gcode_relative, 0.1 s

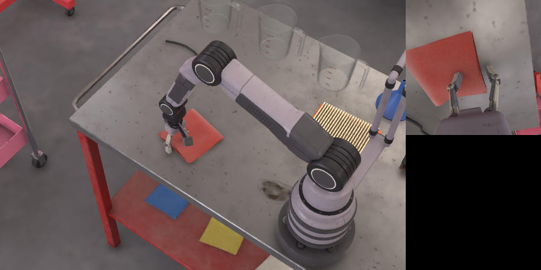R 470 -4 16, 0 -1 -100, 20 98 -1, 51. Camera -248 838 1656, 34 -46 -82, -81 -59 -1

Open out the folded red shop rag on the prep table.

G91 G1 X0.0 Y0.0 Z0.0 A0.0 B0.0 C0.0 S49.9
